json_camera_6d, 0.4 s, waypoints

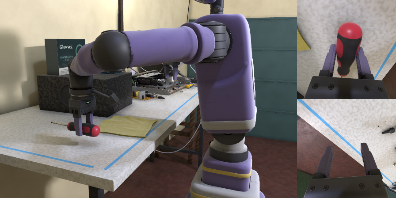R 101 -103 1182, -1 97 22, -53 -19 82, 50. L -186 87 758, 0 97 23, -47 20 -86, 35. Camera 298, 0 -98 -22
{"right": {"position": [0.101, -0.103, 1.182], "rotation": [-0.845, 0.114, -0.523, -0.535, -0.191, 0.823], "gripper": 0.050}, "left": {"position": [-0.186, 0.087, 0.758], "rotation": [0.883, 0.106, -0.456, -0.469, 0.199, -0.861], "gripper": 0.035}}

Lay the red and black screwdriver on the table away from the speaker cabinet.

{"right": {"position": [0.101, -0.103, 1.182], "rotation": [-0.845, 0.113, -0.522, -0.535, -0.191, 0.823], "gripper": 0.050}, "left": {"position": [-0.199, 0.101, 0.750], "rotation": [0.913, 0.094, -0.397, -0.408, 0.204, -0.890], "gripper": 0.025}}
